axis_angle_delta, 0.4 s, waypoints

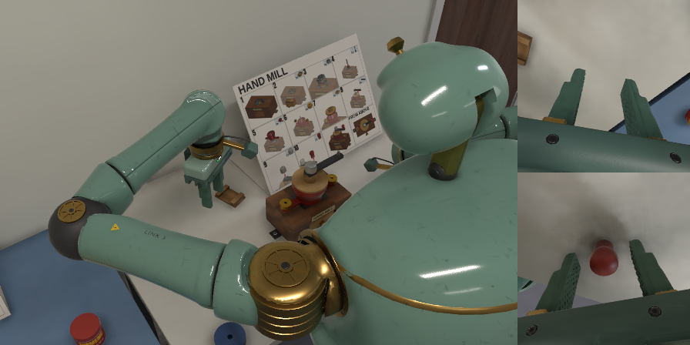R 331 -213 824, 0 0 -100, 71 -71 0, 53. L 444 206 1002, 0 0 -100, -63 77 0, 39. Base. Camera -238 424 1731, 66 -31 -69, -45 -89 -2

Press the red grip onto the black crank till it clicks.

right position: 0.0 0.0 -0.2; rotation: 0.27 -0.96 -0.10 0.2; gripper: 1.3
left position: 0.1 0.1 0.1; rotation: -0.10 -0.67 0.74 0.5
base: 0.0 0.0 0.0
